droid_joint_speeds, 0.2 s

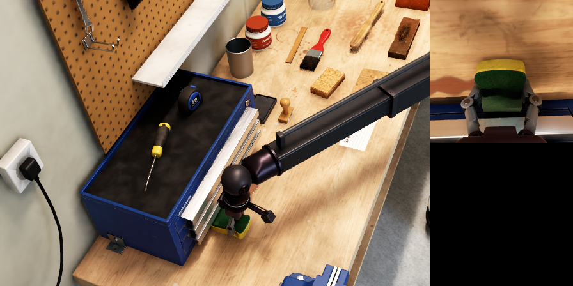R joints 34 306 318 -6 -86 57, 966 -644 30, 0 -13 -99, 100 -1 0, 49. Torso joints 603. Camera 1705 -139 1298, -56 -39 -73, -43 89 -14

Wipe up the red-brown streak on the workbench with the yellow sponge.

[0.00, 0.000, 0.000, 0.00, 0.00, 0.00, 0.32, 0.000]
